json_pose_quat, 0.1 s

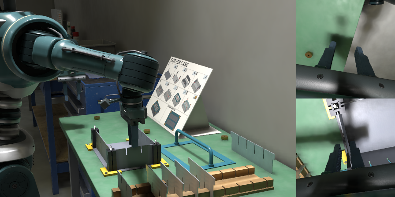R 328 -216 89, 0 0 -100, 17 99 0, 19. L 297 279 145, 0 0 -100, -99 17 0, 40. Base. Camera -229 -1357 529, 46 86 -23, 88 -48 -3
{"right": {"position": [0.328, -0.216, 0.089], "rotation": [0.002, 0.084, 0.996, 0.001], "gripper": 0.019}, "left": {"position": [0.297, 0.279, 0.145], "rotation": [0.002, 0.646, -0.764, -0.001], "gripper": 0.040}, "base": [0.000, 0.000, 0.000]}

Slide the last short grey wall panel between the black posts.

{"right": {"position": [0.320, -0.229, 0.108], "rotation": [0.002, 0.132, 0.991, 0.001], "gripper": 0.032}, "left": {"position": [0.298, 0.279, 0.146]}}
